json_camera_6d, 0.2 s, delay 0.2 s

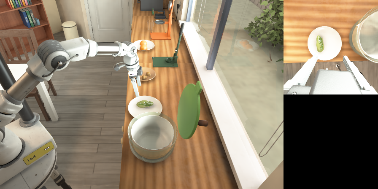R -19 -30 1073, 18 75 64, -11 66 -74, 77. Camera 1786, 0 -75 -66
{"arm": {"position": [-0.019, -0.030, 1.073], "rotation": [0.978, -0.058, -0.200, -0.112, 0.664, -0.740], "gripper": 0.077}}

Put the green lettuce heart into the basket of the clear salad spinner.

{"arm": {"position": [0.002, -0.028, 1.148], "rotation": [0.978, -0.148, -0.149, -0.013, 0.666, -0.746], "gripper": 0.077}}
